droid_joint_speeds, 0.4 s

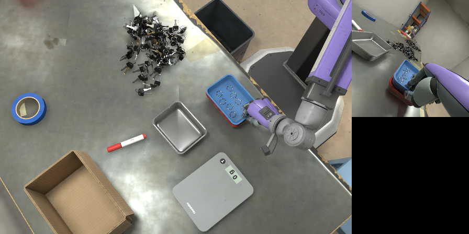R joints -26 66 27 -45 -95 125, 481 49 55, 0 -26 -97, -1 -97 26, 0, tips 15 40 122, 24 54 121, 8 53 124, -8 28 65, -17 31 57. Torso joints 703. Camera 913 213 1196, -20 -25 -95, -80 60 1

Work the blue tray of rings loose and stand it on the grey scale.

[-0.01, 0.01, -0.003, -0.01, -0.01, 0.00, 1.00, 0.000, 0.000, 0.000, 0.000, 0.000, 0.000, 0.000, 0.000, 0.000, 0.000, 0.000, 0.000, 0.000, 0.000, 0.000, 0.000]
